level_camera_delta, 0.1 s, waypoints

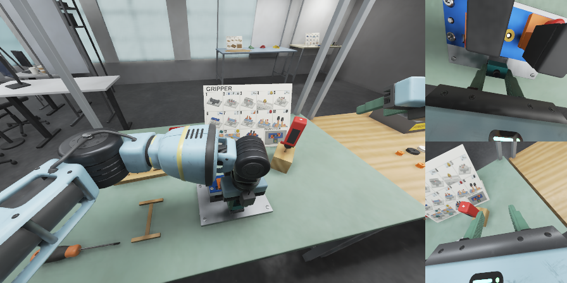R 422 174 331, 10 70 71, 99 0 -15, 54. L 78 428 210, -1 100 0, 98 1 18, 39. Base. Head 0 40. Camera 487, 0 64 76, 100 0 0

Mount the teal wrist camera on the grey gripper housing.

R500500500 L500501502500500500491 B500500500 E501500
